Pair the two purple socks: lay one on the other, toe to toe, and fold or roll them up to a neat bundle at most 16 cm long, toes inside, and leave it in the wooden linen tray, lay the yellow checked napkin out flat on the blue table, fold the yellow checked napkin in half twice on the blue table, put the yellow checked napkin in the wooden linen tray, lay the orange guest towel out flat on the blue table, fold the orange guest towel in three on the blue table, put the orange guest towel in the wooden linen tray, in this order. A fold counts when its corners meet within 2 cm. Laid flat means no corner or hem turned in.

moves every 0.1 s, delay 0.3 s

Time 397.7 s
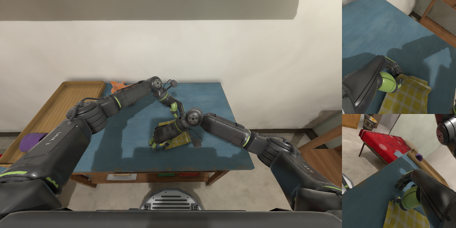C551 R492635309476597493407475474024t515527624i524566625m506566625r490541566l478540559e591599287 L515631345525565428437455437001t515458622i523443625m507442625r490457556l478458551e439577307 E500551

hold
R500498500
R501494499500500501500
R503489499500500502500
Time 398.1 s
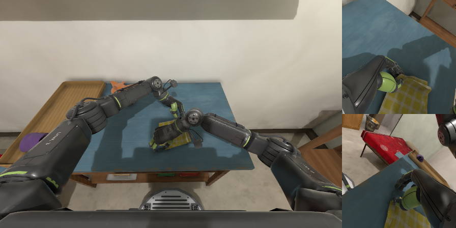C551 R492635308476597493407475473024t515527624i524566625m506566625r490541566l478540559e591599287 L515631345525565428437455437001t515458623i523443625m507442625r490457556l478458551e439577307 E500551

R505486499499500503500
R506484500499500503500
R507483500499500503500
R508484499499500503500i500501500m500501500
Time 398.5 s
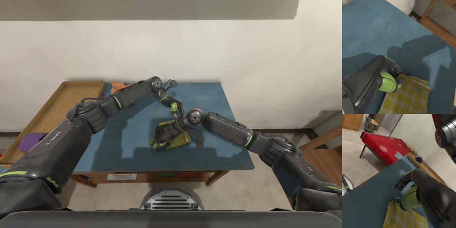C551 R493631308474596492408473473024t515527624i524566625m506566625r490541566l478540559e593598287 L515631345525565428437455437001t515458622i523443625m507442625r490457556l478458551e439577307 E500551

R511486500499499504500
R515487500499499504500t500499500i500501500
R519487500499499505500i500501500
R523487500498498505500i500501500m500501500
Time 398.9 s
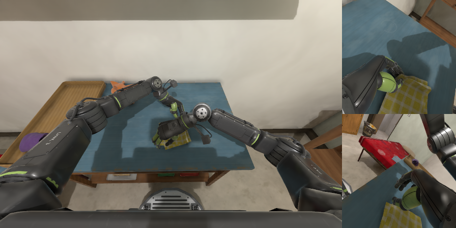C551 R498624309468594491410467473024t515527624i524567625m506567625r490541566l478540559e597596286 L515631345525565428437455437001t515458623i523443625m507442625r490457556l478458551e439577307 E500551

R527486501498498505500
R529487501498498505500t500499500i500501500m500501500 L499498499
R529488501498498505500 L497494498502500499500
R529489501498499505500t500499500i500501500m500501500 L496488496504500497500
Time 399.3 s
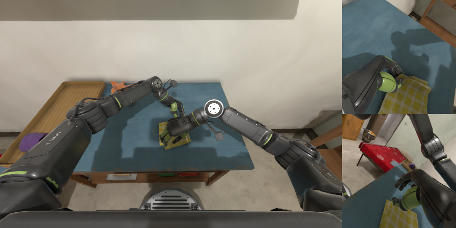C551 R508618309461591488413459472026t515526624i524568625m506568625r490541566l478540559e604595281 L515631345525565428437455437001t515458623i523443625m507442625r490457556l478458551e439577307 E500551

R527490500498499505500t500499500 L494484495504500495500
R525491500498498505500t500499500i500501500m500501500e514493490 L493481493504500495500
R521492500498498505500t500499500 L493480493504500495500
R516493500499498504500 L492479493505500495500
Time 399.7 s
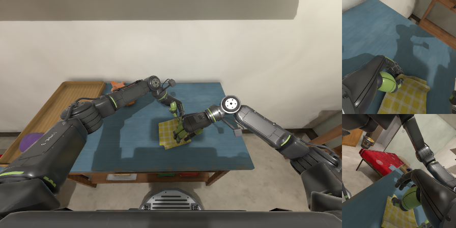C551 R520614310454588484417452472028t515525624i524569626m506569625r490541566l478540559e611593275 L514627344528567432435461435001t515458622i523443625m507442625r490457556l478458551e433577306 E500551

R508497500499499502500 L492479493505500495500
L491479492504500495500e479493495
R499499499 L490477491504500495500
R499499499500500500500 L488476489504500496500
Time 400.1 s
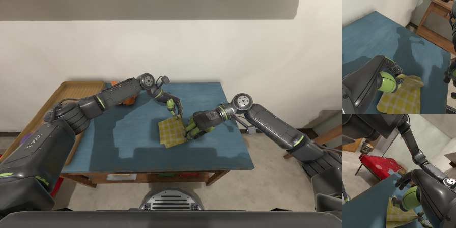C551 R526612310450585482420447471029t515525624i524569626m506569625r490541566l478540559e615591272 L511619342532570436433470433001t515458622i523443625m507442625r490457556l478458551e423576304 E500551

L487474487504500496500
L486473486504500495500
L485474485504500495500
L484476484504500495500
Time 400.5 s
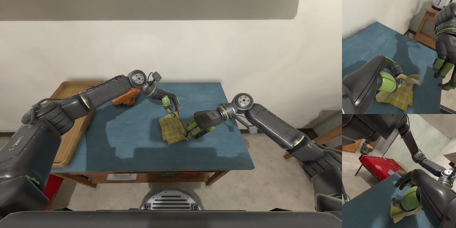C551 R526612310450585482420447471029t515525624i524569626m506569625r490541566l478540559e615591272 L507609338537572441431478431001t515458622i523443625m507442625r490457556l478458551e413572301 E500551

L483480483504500495500
L483484482504501496500
L482489480503501497500
L481492478501500498500
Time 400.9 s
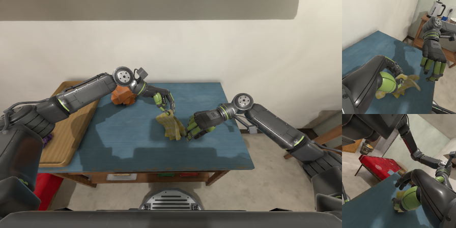C551 R526612310450585482420447471029t515525624i524569626m506569625r490541566l478540559e615591272 L499598330543573447430489429001t515458622i523443625m507442625r490457556l478458551e403570294 E500551

L479495476501500498500
L478495474e476493475
L476495472501500499500
L475495471
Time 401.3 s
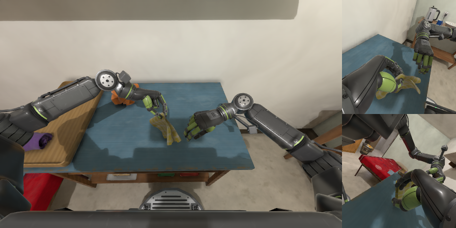C551 R526612310450585482420447471029t515525624i524569626m506569625r490541566l478540559e615591272 L492596322545573449430493429001t515458622i524443625m507442625r490457556l478458551e393569285 E500551

L475497470501501499500
L475496470501501498500
L476496471
L477496473501500499500
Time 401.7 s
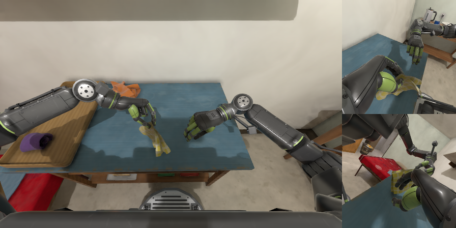C551 R526613310450585482420447471029t515525624i524569626m506569625r490541566l478540559e615591272 L482595310546573450430496429001t515458622i523443625m507442625r490457556l478458551e382566272 E500551

L479497475
L481497477501500499500
L485497481
L488498484500501499500
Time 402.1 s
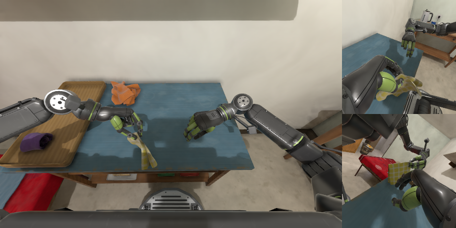C551 R526613310450585482420447471029t515525624i524569626m506569625r490541566l478540559e615591273 L472593299547573451430498429001t515458622i523443625m507442625r490457556l478458551e375560256 E500551

L493498491500501499500
hold
hold
hold
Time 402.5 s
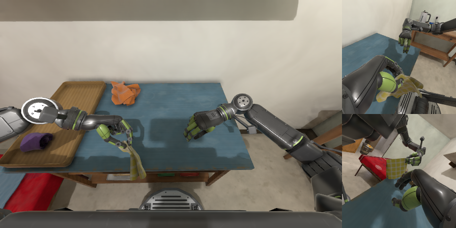C551 R526613311450585482420447471029t515525624i524569626m506569625r490541566l478540559e615591273 L467593293548573452429500429001t515458622i523443625m507442625r490457556l478458551e372555247 E500551

hold
hold
hold
hold
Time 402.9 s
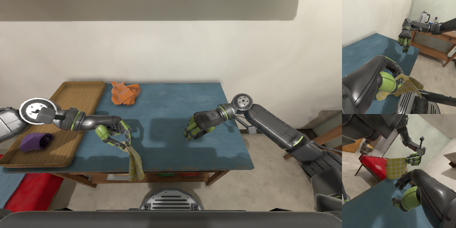C551 R526613310450585482420447471029t515525624i524569626m506569625r490541566l478540559e615591273 L467593293548573451429500429001t515458622i523443625m507442625r490457556l478458551e372555247 E500551

R501499499
hold
hold
hold
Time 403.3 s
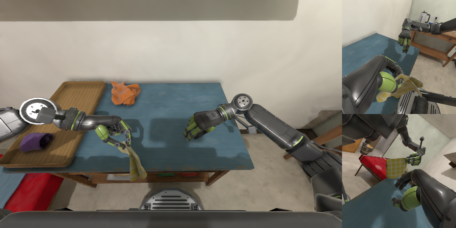C551 R526613310450585482420447471029t515525624i524569626m506569625r490541566l478540559e615591273 L467593293548573451429500429001t515458622i523443625m507442625r490457556l478458551e372555247 E500551

hold
hold
hold
hold
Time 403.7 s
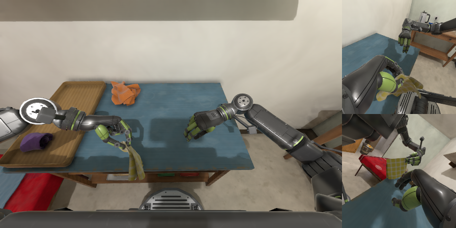C551 R526612310450585482420447471029t515525624i524569626m506569625r490541566l478540559e615591273 L467593293548573451429500429001t515458622i523443625m507442625r490457556l478458551e372555247 E500551

hold
hold
hold
hold
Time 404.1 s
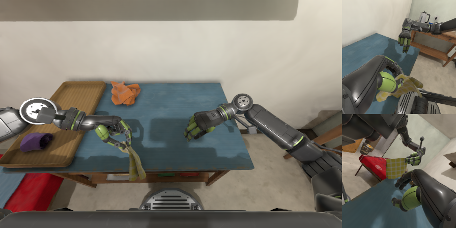C551 R526613310450585482420447471029t515525624i524569626m506569625r490541566l478540559e615591273 L467593293548573451429500429001t515458622i523443625m507442625r490457556l478458551e372555247 E500551

hold
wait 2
R502500499500501499500 L495500492501498500500
R502500500500502498500 L488500485501496500500
R502499499501503498500 L483500480500496500500
